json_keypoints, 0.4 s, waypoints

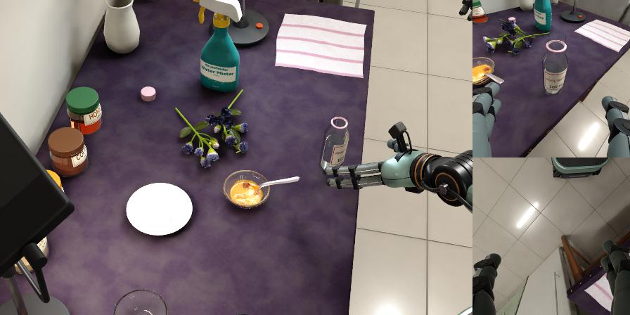R 544 -237 174, 0 0 -100, 0 100 0, 126, tips 0 -75 146, 12 74 147, -12 74 147. L 393 242 96, 81 1 -59, 0 -100 0, 126, tips 0 75 145, 12 -74 147, -12 -74 147. Camera -157 951 1037, 53 -41 -74, -57 -82 4
{"right": {"points": [544.3, -237.1, 294.3, 544.4, -310.3, 174.4, 544.3, -164.2, 174.2], "thumb": [0.0, -74.9, 145.6], "index": [11.5, 73.6, 146.7], "middle": [-11.5, 73.6, 146.7]}, "left": {"points": [295.6, 240.9, 167.0, 392.9, 168.5, 96.0, 392.3, 314.6, 96.7], "thumb": [0.0, 75.1, 145.4], "index": [11.5, -74.1, 146.5], "middle": [-11.5, -74.1, 146.5]}}

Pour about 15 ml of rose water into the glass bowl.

{"right": {"points": [544.0, -237.3, 293.0, 543.9, -310.5, 173.1, 543.8, -164.4, 172.9]}, "left": {"points": [303.8, 239.8, 161.1, 401.1, 174.8, 90.2, 400.6, 306.3, 90.8], "thumb": [0.0, 63.1, 145.4], "index": [11.5, -62.1, 146.5], "middle": [-11.5, -62.1, 146.5]}}
